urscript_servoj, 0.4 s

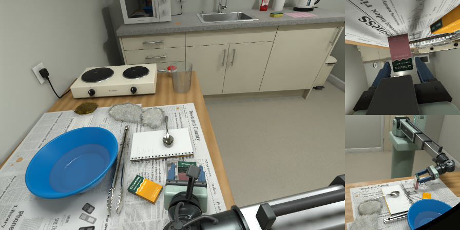R joints -98 85 110 167 -64 -101 -80, 144 744 81, 91 -11 -41, 11 99 -1, 68. Camera -138 768 521, 78 1 -63, -3 -100 -5
servoj([-1.7051, 1.4806, 0.110, 0.167, -1.1232, -1.7600, -1.3898])
rq_move(70)

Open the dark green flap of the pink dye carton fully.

servoj([-1.6443, 1.6156, 0.113, 0.169, -0.7705, -1.8219, -1.3373])
